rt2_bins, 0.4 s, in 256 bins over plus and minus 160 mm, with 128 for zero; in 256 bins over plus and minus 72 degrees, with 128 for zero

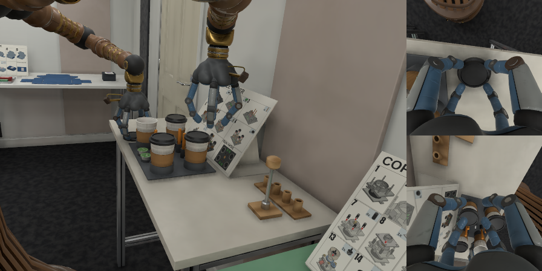R 619 -201 209, 1 0 -100, -86 50 0, 57, tips 0 -38 179, 39 0 179, 0 38 179, -39 0 179. L 476 233 25, 0 0 -100, -79 62 0, 73, tips 0 46 180, 47 0 179, 0 -47 179, -47 0 179. Base. Camera 222 -972 453, 41 85 -33, 91 -41 9

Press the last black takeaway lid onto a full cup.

0 128 128 128 128 128 128 180 128 128 128 128 128 128 128 128 128 128 128 128 128 128 134 128 128 128 182 128 119 124 115 129 123 128 141 123 140 128 123 128 128 128
